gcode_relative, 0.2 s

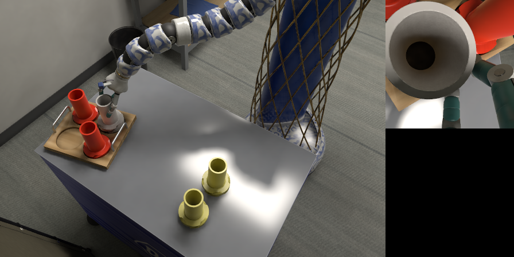R 230 -995 129, 11 -58 -81, -98 -19 0, 44, tips 0 -68 149, 7 9 146, -8 8 146. Camera 1090 -746 1115, -57 7 -82, 13 99 -1

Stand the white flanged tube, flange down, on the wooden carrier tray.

G91 G1 X-0.6 Y-0.1 Z-3.1 A0.0 B0.0 C0.0 S29.5
